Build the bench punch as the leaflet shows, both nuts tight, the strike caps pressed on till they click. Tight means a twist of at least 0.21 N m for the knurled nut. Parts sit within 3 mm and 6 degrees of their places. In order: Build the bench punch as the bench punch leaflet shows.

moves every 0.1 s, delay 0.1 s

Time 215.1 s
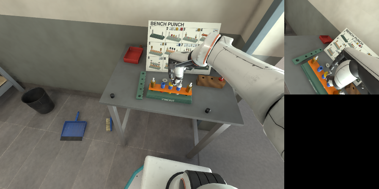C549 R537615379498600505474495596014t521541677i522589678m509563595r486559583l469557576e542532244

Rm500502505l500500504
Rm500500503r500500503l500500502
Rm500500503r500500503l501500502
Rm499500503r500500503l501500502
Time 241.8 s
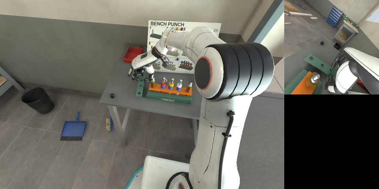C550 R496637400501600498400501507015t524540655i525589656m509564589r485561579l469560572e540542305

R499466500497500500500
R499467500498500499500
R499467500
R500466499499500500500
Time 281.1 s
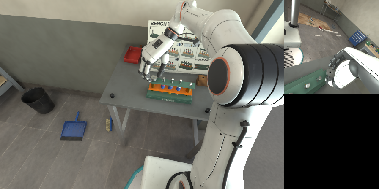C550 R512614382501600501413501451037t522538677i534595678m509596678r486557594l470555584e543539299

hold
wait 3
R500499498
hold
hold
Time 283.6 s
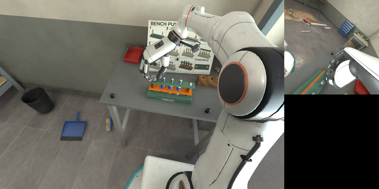C550 R513615382501600499402501482023t521543676i533586678m509588678r486557586l470557578e544536291

R501499498501518500500r500501496l500501497
R501499498501518500500t502511497r499501496l500501497
R501499498501518500500
R501499498501521500500r499502498l500501498
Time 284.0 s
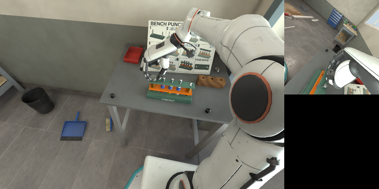C550 R513615383501600499401501510022t521544676i533586677m508588678r486558582l470558574e545533283

R500499498501525500500
R500499498501527500500
R500499498501527500500r500502498l500501500
R500499498502527500500
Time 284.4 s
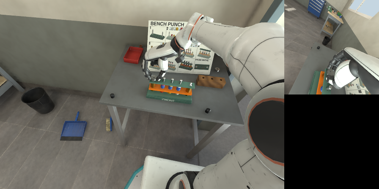C550 R513615383500600498411501546022t521544676i533586677m508588678r486560580l469559572e544531271

R500499497502527500500
R500499497501527499500
R500500498500527499500
R500500498501525500500
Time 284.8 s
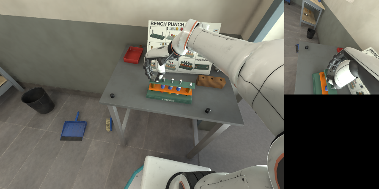C549 R513615383500600498437501578022t521544676i533586677m508589678r486561579l469560572e544530259

R500500497501523500500
R500500497501522499500
R500500498500522499500
R500500498500522499500
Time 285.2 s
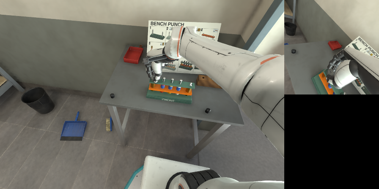C550 R514615382499600499468501595022t521545676i533586677m508589678r486561579l469560572e545531252

R500500498500522499500
R500500498500523499500
R500500498500524499500
R500500498500525499500
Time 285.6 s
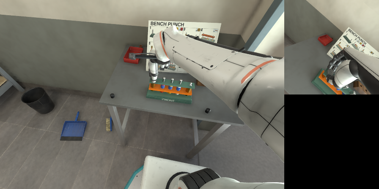C549 R514615382499600499502501600022t521545676i533587678m508589678r486561579l469560572e547531252

R499500498500527499500
R499500499500527499500
R500500499499527499500t500509498m500491497
R500500499499527500500
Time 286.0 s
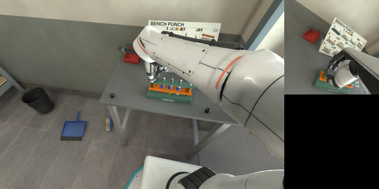C549 R514615382499600500541500591022t521545676i533587678m508589678r486561579l469560572e546531257

R500500499499528500500
R500500499499528499500
R499500499499527499500
R499500499499527500500
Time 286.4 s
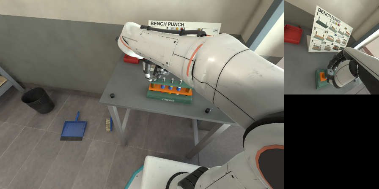C549 R514615382499600501578500563022t521545676i533586678m508589678r486561579l469560572e540531269

R500500499499528500500
R500500499498527500500
R500500499498527500500
R500500499499528500500
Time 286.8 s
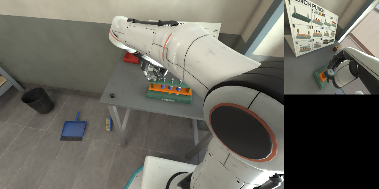C550 R514615382499600501596501526022t520544676i533586677m509589678r486561579l469560572e533533281

R500501498499528500500
R500502497499529501500t505510497i500496499
R500503496499530501500
R501503496500530502500
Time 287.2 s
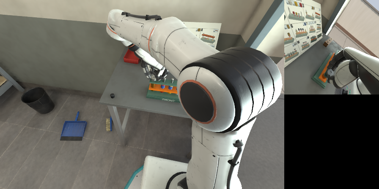C550 R513615382501600501600499491022t520545676i534586677m509589679r486561579l469560572e528537290

R501502498500529502500
R500502499499529502500
R500501499499528502500
R501501499499528501500
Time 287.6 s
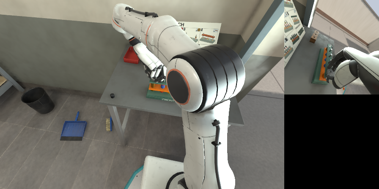C550 R513615381500600501587501450021t522544676i534586677m508588678r486561579l469560572e525542300

R500501499499527501500
R500501499500523501500t500510498
R500501499500518501500
R500501499499509501500
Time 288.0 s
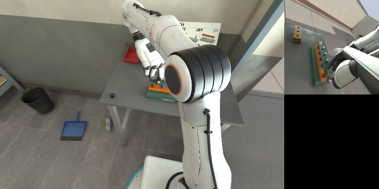C550 R513615381500600502563501422022t522544676i534586677m508588678r486561579l469560572e526546308

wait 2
Rt500509498
Rt500504499i499498500m500497499
Rt500499500i500501500m500501500
Rt500499500
Rt500498500i500502500m500502500
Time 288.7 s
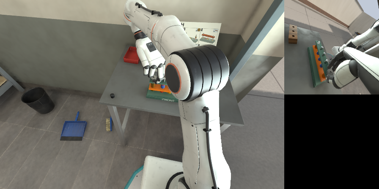C550 R513615381500600501559501419023t521543676i534586678m508589678r486561579l469560572e526547310

Rt500498500i500502500m500502500
Rt500496500i500504500m500504500
Rt500496500i500507500m500505500r500498506l501497504
Ri499508500r500498505l500498504
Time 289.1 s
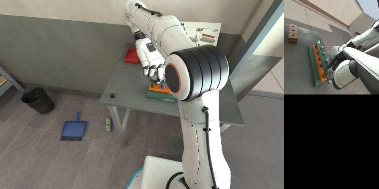C550 R513615381499600501559501419030t521540676i534590678m508592678r486561579l469560572e526547310

Ri499504500r500497509l500498506
Rr500499506
Rr500500505l502497505
Rr500500503l502498504
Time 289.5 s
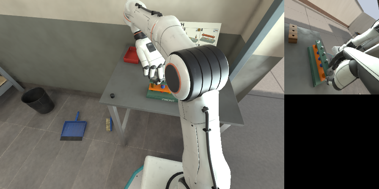C550 R513615381499600501559501419037t521538676i533596678m508595678r486558588l469557578e526547310

R501495498r500500503l501499504
R501490498501500500500r500500503
R501487498501497500500r500499502l500500502
R501487498500492500500r500499502
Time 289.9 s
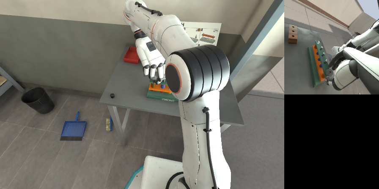C550 R513614381499600501559501419037t521538676i533595678m508596678r486558592l470555583e526547309

R500488499500487500500
R500490498500484500500
R500494498500477499500
R501497498500470499500
